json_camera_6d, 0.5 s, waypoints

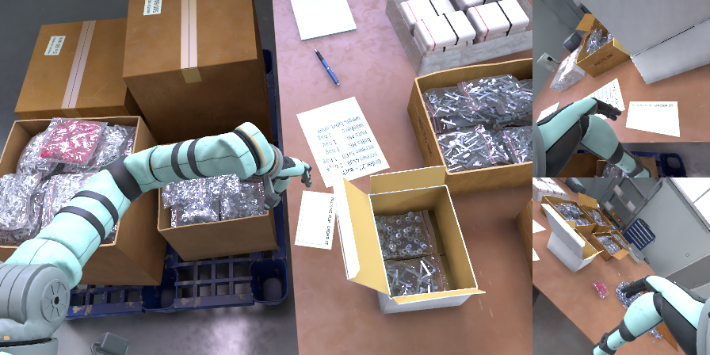R -39 269 536, 11 47 88, 99 -9 -7, 81, tips 13 -10 103, 18 89 104, 3 89 105. L 43 31 936, -4 63 78, -79 46 -41, 81, tips 13 10 103, 18 -89 104, 3 -90 105. Camera 941, -11 -47 -88
{"right": {"position": [-0.039, 0.269, 0.536], "rotation": [-0.046, -0.877, 0.478, 0.993, -0.091, -0.071], "gripper": 0.081, "thumb": [0.013, -0.010, 0.103], "index": [0.018, 0.089, 0.104], "middle": [0.003, 0.089, 0.105]}, "left": {"position": [0.043, 0.031, 0.936], "rotation": [0.612, 0.629, -0.478, -0.790, 0.456, -0.411], "gripper": 0.081, "thumb": [0.013, 0.010, 0.103], "index": [0.018, -0.089, 0.104], "middle": [0.003, -0.090, 0.105]}}

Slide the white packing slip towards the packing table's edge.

{"right": {"position": [-0.040, 0.269, 0.536], "rotation": [-0.047, -0.878, 0.477, 0.993, -0.092, -0.072], "gripper": 0.081, "thumb": [0.013, -0.010, 0.103], "index": [0.018, 0.089, 0.104], "middle": [0.003, 0.089, 0.105]}, "left": {"position": [0.083, 0.084, 0.942], "rotation": [0.604, 0.669, -0.434, -0.795, 0.465, -0.389], "gripper": 0.081, "thumb": [0.013, 0.010, 0.103], "index": [0.018, -0.089, 0.104], "middle": [0.003, -0.090, 0.105]}}
